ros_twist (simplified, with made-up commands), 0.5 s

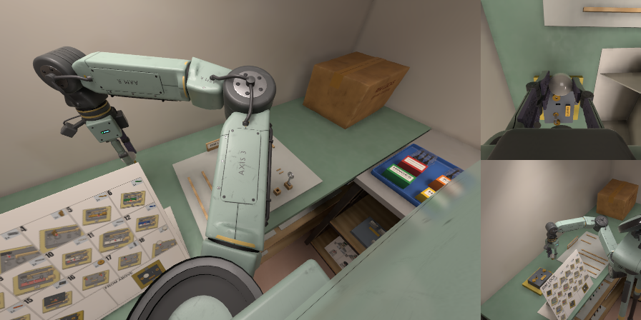R 707 75 155, -1 0 -100, -100 -1 1, 39. Base. Head -30 48. Camera 224 -39 535, 58 -34 -74, -50 -87 0

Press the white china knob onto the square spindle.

twist: {linear: {x: 0.019, y: 0.228, z: -0.004}, angular: {x: 0.00, y: 0.00, z: 0.00}}
gripper: {position: 0.030}
cmd_vel: {linear: {x: 0.000, y: 0.000}, angular: {z: 0.000}}
head: {pan: 0.00, tilt: 0.00}
